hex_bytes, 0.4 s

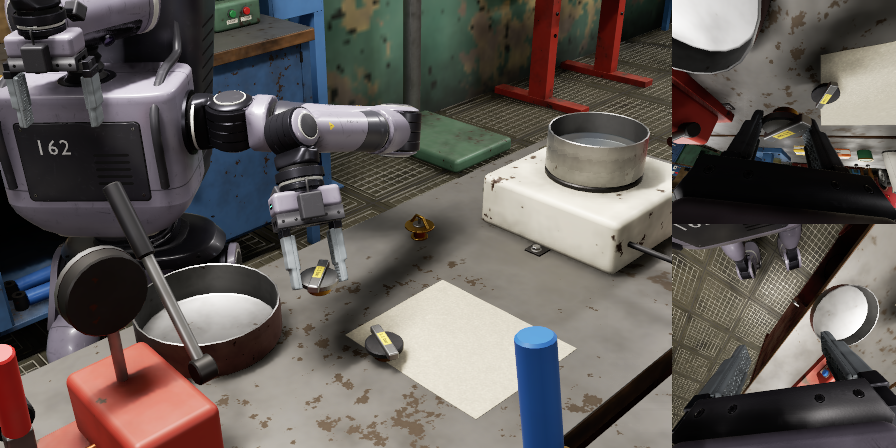R -411 387 1082, 0 100 0, 100 0 -7, 94. L -47 585 939, 15 83 -53, 96 1 29, 54. Camera 713, -2 47 88, 100 4 0

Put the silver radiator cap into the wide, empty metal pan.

8008008008008008000009583917627EF81A7C1872
